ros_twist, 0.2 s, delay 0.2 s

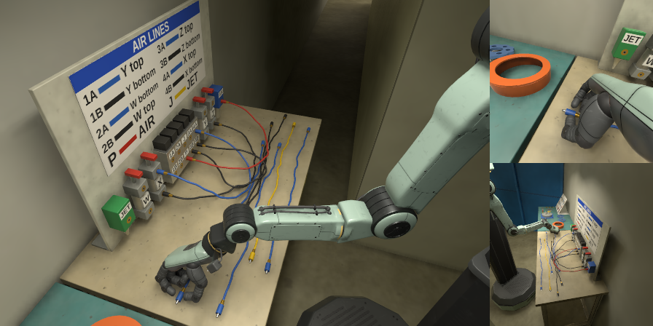R 265 571 0, -32 31 -90, 75 66 -4, 9, tips 22 36 128, 23 77 131, 8 52 89, -14 48 80. Base. Camera -136 604 762, 66 -36 -66, -48 -88 0

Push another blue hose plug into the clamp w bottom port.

twist: {linear: {x: 0.001, y: 0.004, z: -0.002}, angular: {x: 0.00, y: 0.00, z: 0.00}}
gripper: {position: 0.009}
thumb: {thumb_x: 0.004, thumb_y: 0.005, thumb_z: -0.001}
index: {index_x: 0.001, index_y: -0.006, index_z: -0.001}
middle: {middle_x: 0.000, middle_y: 0.000, middle_z: 0.000}
ring: {ring_x: 0.000, ring_y: 0.000, ring_z: 0.000}
cmd_vel: {linear: {x: 0.000, y: 0.000}, angular: {z: 0.00}}
